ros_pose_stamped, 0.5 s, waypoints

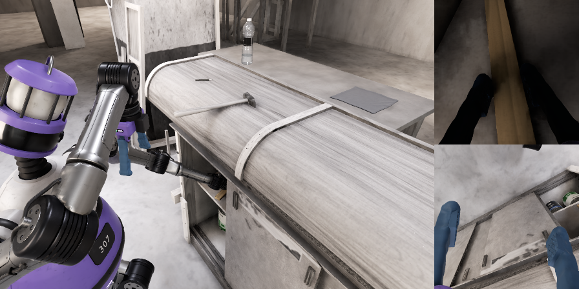R 304 55 666, 0 0 -100, 0 100 0, 100. L 481 740 19, 35 75 -56, 90 -43 0, 33. Camera 617 -469 1091, -16 81 -56, 98 19 0
right_pose: {position: {x: 0.3036, y: 0.0546, z: 0.6657}, orientation: {x: 0.000, y: -1.000, z: 0.000, w: 0.000}}
right_gripper: {position: 0.1000}
left_pose: {position: {x: 0.4809, y: 0.7398, z: 0.0189}, orientation: {x: -0.747, y: -0.472, z: -0.395, w: 0.250}}
left_gripper: {position: 0.0325}

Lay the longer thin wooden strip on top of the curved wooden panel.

right_pose: {position: {x: 0.3035, y: 0.0546, z: 0.6657}, orientation: {x: 0.000, y: -1.000, z: -0.001, w: 0.000}}
left_pose: {position: {x: 0.4664, y: 0.7083, z: 0.0459}, orientation: {x: -0.745, y: -0.476, z: -0.395, w: 0.249}}
left_gripper: {position: 0.0002}
